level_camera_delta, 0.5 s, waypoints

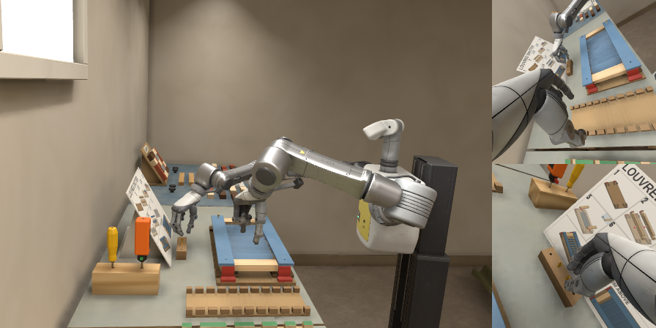R -197 556 1519, 1 100 0, -78 1 -62, 18, tips 16 34 135, 25 68 135, 7 68 135, -11 44 71. L 36 394 1085, 0 100 0, 46 0 -89, 44, tips 12 -9 132, 16 -93 134, 7 -47 80, -11 -43 71. Base. Camera 1475, 1 18 98, 100 -6 0

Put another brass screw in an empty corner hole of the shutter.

R495510500500502501501i500500500r500500499 L500500501500500500501t500500500i500500499m500500500r500500499 B500500500
